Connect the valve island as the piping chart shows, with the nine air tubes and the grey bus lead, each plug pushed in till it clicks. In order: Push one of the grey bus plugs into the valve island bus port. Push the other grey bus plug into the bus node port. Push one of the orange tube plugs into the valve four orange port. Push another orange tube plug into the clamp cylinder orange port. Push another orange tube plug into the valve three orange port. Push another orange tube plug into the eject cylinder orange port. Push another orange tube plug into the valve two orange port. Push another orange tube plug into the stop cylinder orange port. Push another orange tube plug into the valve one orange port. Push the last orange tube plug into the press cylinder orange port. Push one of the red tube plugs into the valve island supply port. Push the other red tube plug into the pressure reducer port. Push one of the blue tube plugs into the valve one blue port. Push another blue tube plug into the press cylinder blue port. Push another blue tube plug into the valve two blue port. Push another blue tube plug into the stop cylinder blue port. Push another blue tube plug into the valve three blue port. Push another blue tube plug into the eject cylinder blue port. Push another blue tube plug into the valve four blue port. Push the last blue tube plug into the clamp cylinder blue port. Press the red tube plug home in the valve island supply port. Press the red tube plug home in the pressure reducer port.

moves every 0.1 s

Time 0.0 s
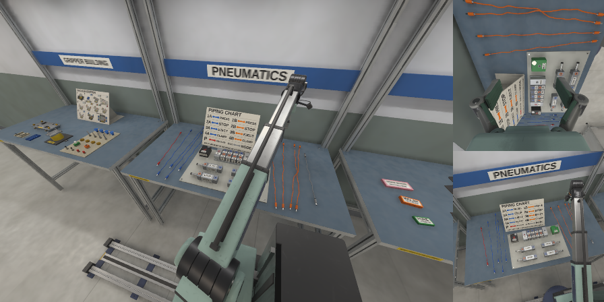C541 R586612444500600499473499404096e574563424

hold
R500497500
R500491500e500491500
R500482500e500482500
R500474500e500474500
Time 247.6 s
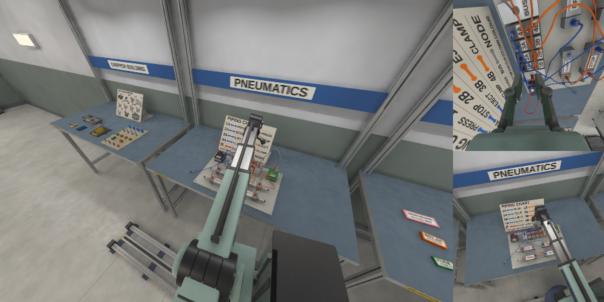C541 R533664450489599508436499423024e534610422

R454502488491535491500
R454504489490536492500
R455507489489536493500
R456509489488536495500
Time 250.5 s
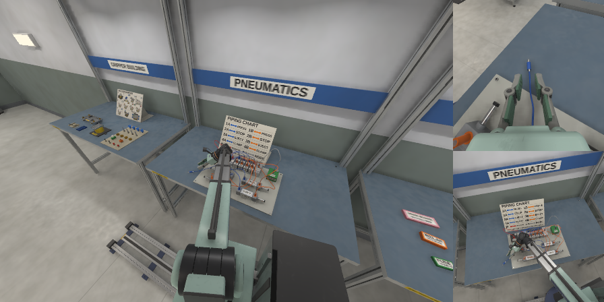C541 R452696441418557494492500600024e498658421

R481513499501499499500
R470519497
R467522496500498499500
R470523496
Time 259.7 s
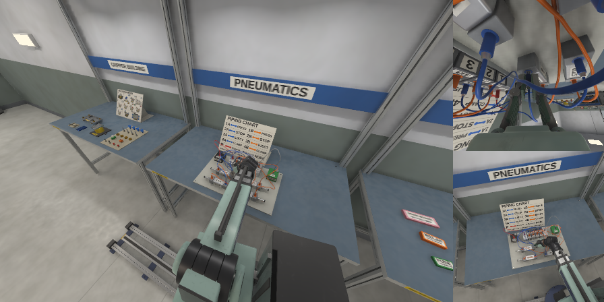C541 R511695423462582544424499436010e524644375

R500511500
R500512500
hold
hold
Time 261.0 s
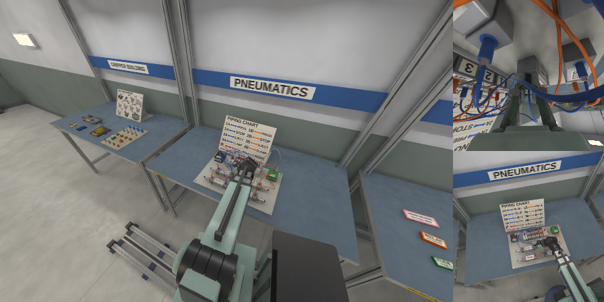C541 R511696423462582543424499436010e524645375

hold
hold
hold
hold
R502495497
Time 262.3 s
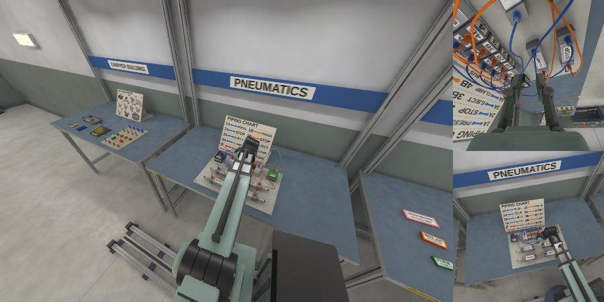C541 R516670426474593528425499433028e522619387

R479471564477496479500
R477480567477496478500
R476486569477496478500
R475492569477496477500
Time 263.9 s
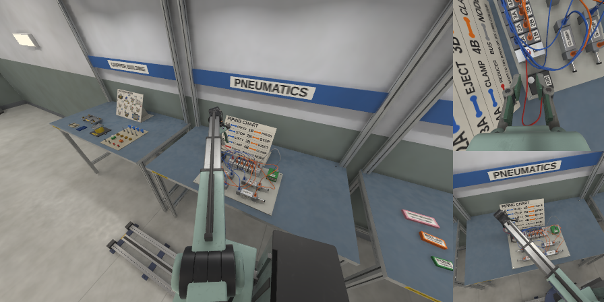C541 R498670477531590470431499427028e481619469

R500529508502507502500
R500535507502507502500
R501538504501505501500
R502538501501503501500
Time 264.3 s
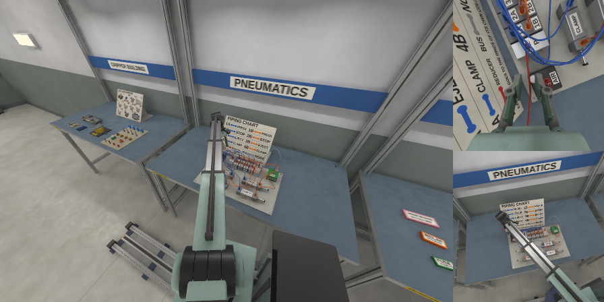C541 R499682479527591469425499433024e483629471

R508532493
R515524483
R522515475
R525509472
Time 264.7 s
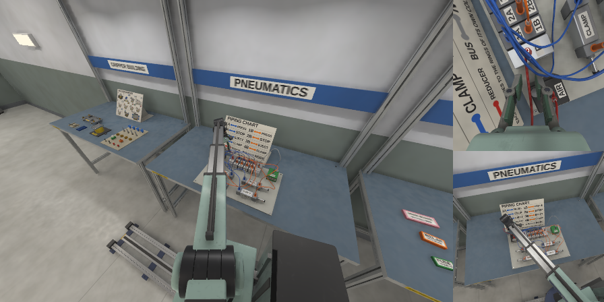C541 R503690475526592469425499434024e487637467

R525505473
R524504474
R520503479
R514503484
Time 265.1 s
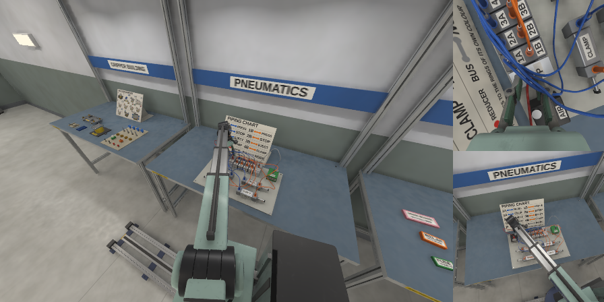C541 R512692465526592469425499434024e495638458

R508502491
R504501496
hold
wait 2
R500500500500500500476
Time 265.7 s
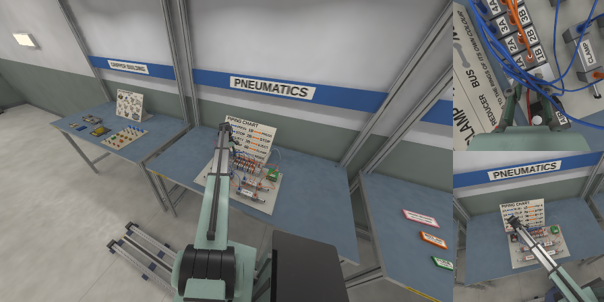C541 R513692463526592469425499434024e497639456

hold
hold
hold
hold
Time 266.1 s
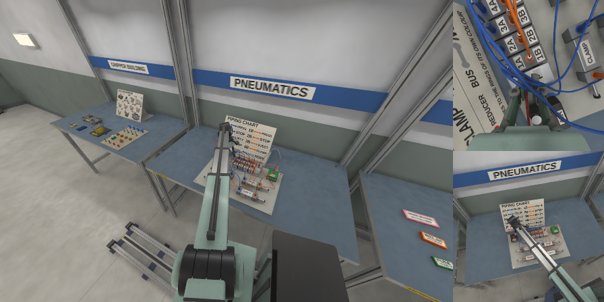C541 R513692463526592469425499434010e497639456

hold
R501501500
R500504499
R500506499
R500509499
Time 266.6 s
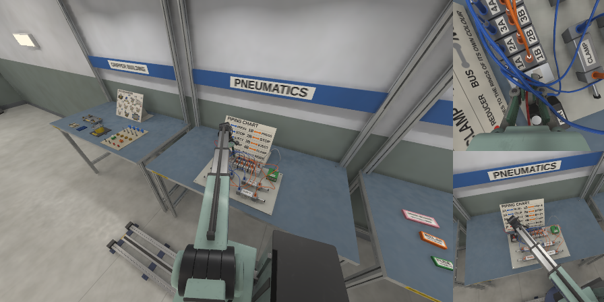C541 R513693463526592470425499434010e496639456

R500511499
hold
R501507499
R501503499
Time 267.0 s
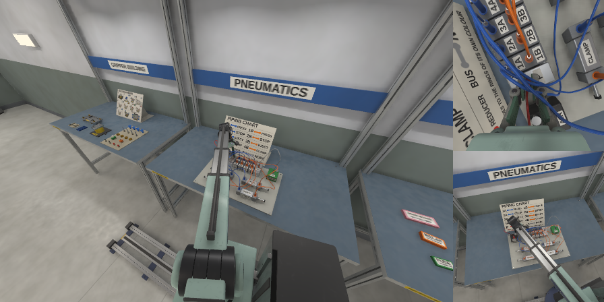C541 R513693463526592470425499434010e496639456

R501501499
hold
R500500499
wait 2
R500500499499500499514
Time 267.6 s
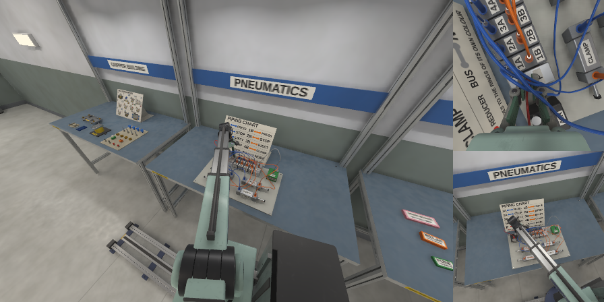C541 R513693463526592470425499434010e496639455

hold
hold
R500500500500500500500
R498500504
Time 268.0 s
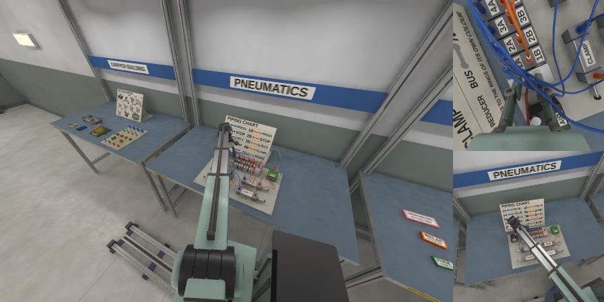C541 R513693463526591469425499434024e496639455

R493498509
R486495517
R479492523
R476485527
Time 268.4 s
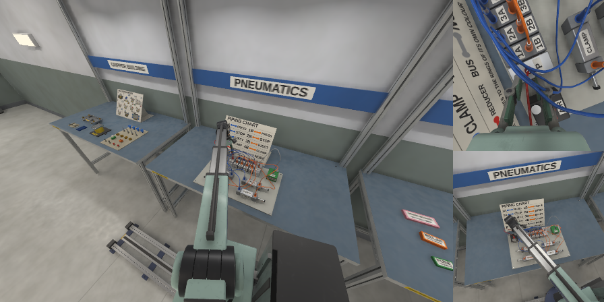C541 R508691469526591469425499434024e493638460

R475477527
R477468526
R479462524
R478461520500499500500
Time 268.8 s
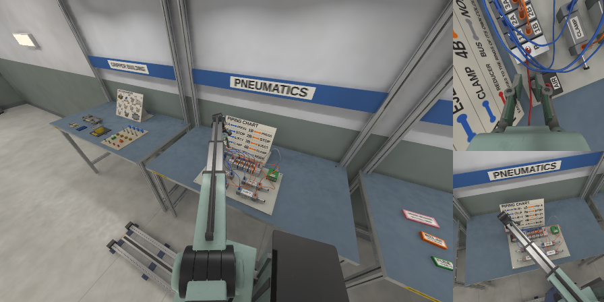C541 R501682477526591469425499434024e486629469

R475463515500498500500
R469471507500494500500
R461482500500490500500
R460499494500488500500
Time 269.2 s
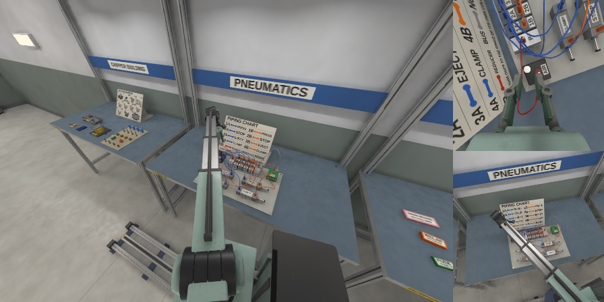C541 R489671480529591471431499428024e476620472

R468516490500489500500
R484530488500492500500
R499540487
R509542488
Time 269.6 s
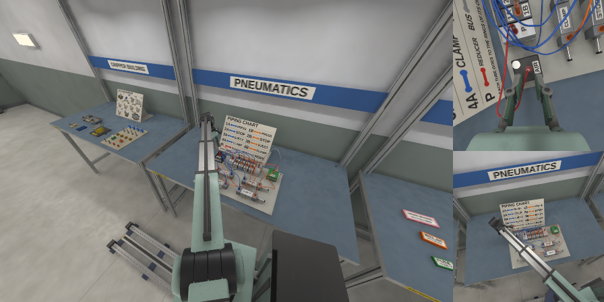C541 R483679476531591474437499422024e467627466

R513539488
R512532490
R509525492
R506516495
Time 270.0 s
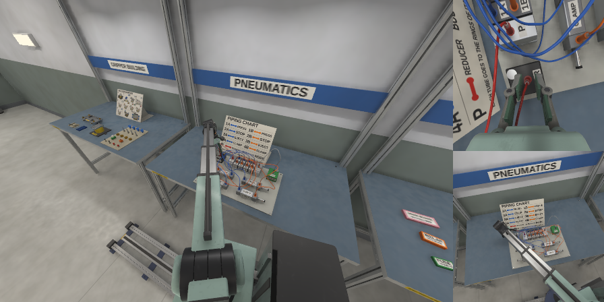C541 R487692473531591474437499422024e471638462

R504508497
R502503499
hold
hold
R500500500500500500476
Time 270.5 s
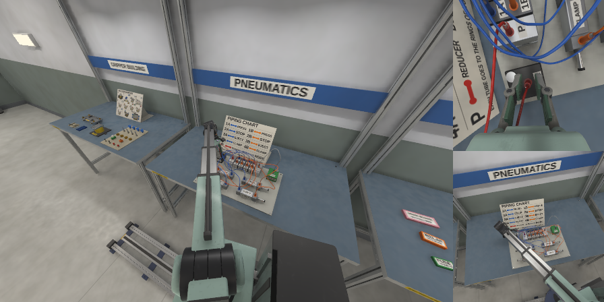C541 R488693472531591474437499422024e472639462

hold
hold
hold
hold
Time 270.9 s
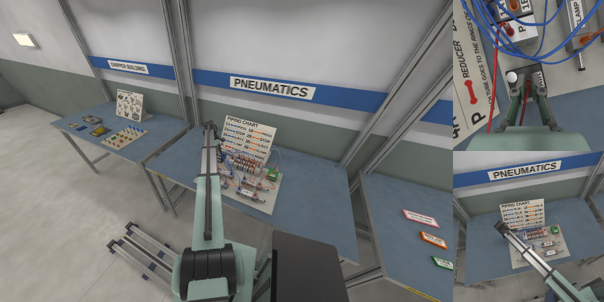C541 R488693472531591474437500422010e472639462

R500502500
R500504501
R500507502
R500509502
R500510502
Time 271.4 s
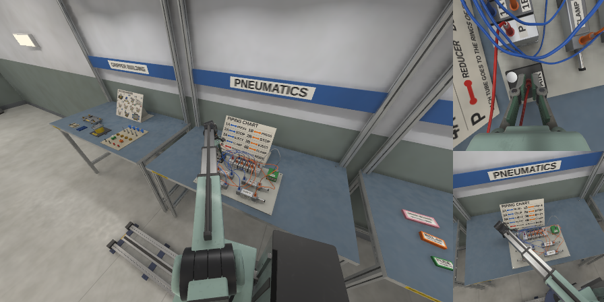C541 R488693473531591474437499422010e472640463

R500508502
R500504502
R500501502
R500500502
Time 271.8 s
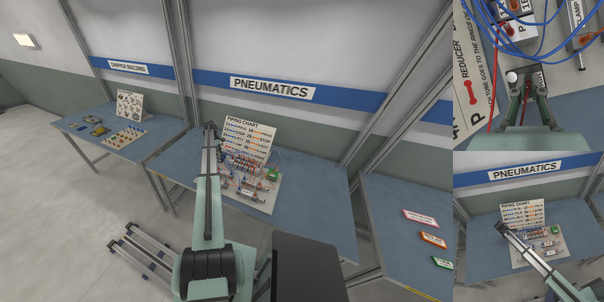C541 R488693473531591474437499422010e472640463

hold
hold
R500499501
R500498501
hold
hold
R499498501500500500516
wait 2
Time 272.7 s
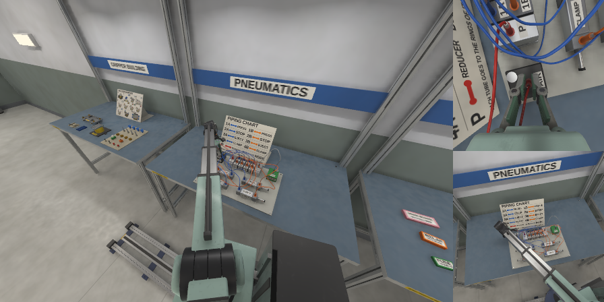C541 R488693473531591474437499422016e472639462

R500499500
hold
hold
R498495501
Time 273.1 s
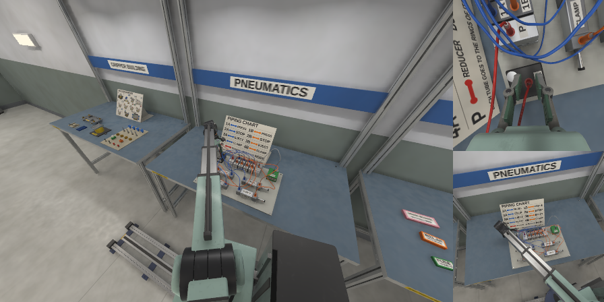C541 R488693473531591474437499422026e472639462

R495485504
R490472508
R485461512
R482451514501500501500
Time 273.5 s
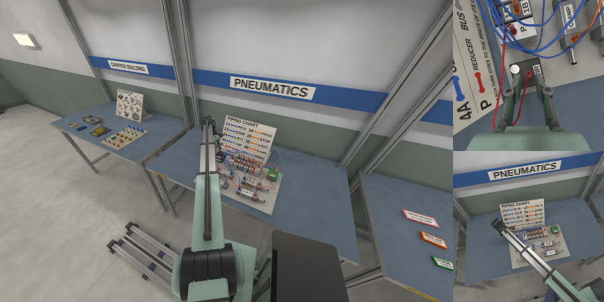C541 R485683476531591474437499422026e469632465

R480446515502500502500
R481443515502500503500
R482444514502500503500
R484451512502500503500
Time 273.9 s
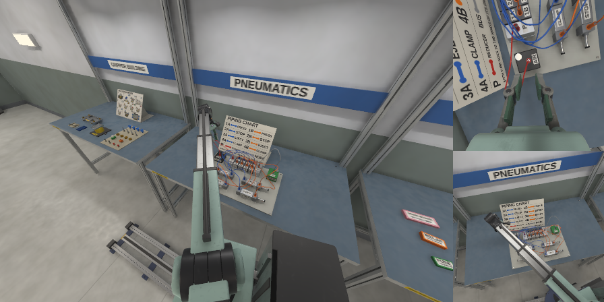C541 R478664481528593476437499422026e465615469

R487461509502500503500
R492474506502500502500
R496487504
hold
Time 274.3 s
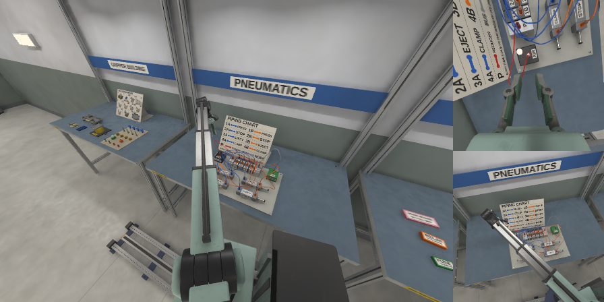C541 R475655483526594478437499422026e463604470

hold
R500500500
hold
hold
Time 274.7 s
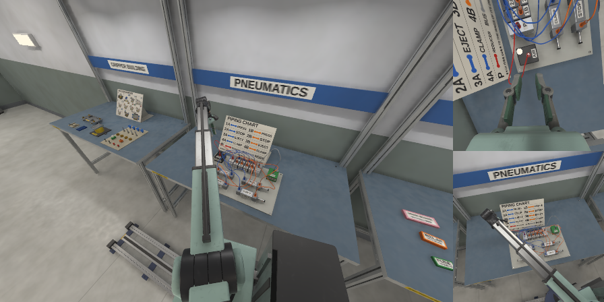C541 R475655483526594478437499422026e463604470

hold
hold
hold
hold
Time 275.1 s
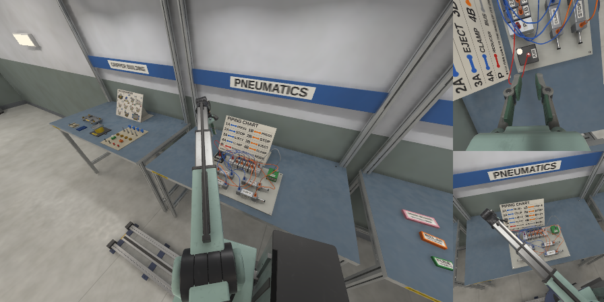C541 R475655483526594478437499422026e463604470

done
